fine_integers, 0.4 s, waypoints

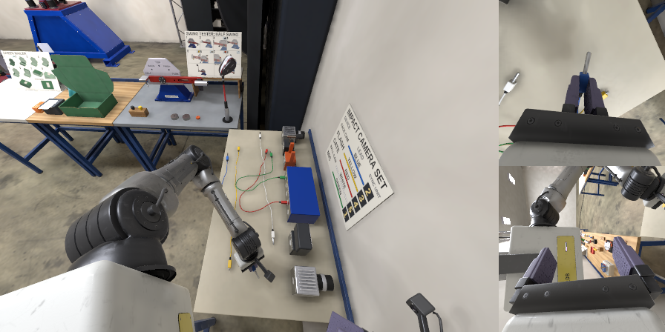R 307 -11 1275, -60 78 -19, 34 4 -94, 94. L 244 196 883, 3 -20 -98, -98 -19 1, 13. Base. Head 69 52. Camera 187 70 1664, 22 58 -78, 93 -36 0
30662,-1065,127465,-15680,-8134,2587,9400,24442,19625,88293,23105,-19032,2330,1274,0,0,0,12003,9007

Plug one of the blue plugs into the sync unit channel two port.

30654,-1032,127477,-15679,-8137,2590,9400,33292,31974,88362,26276,-14957,2741,0,7,-4,-1,11985,9006
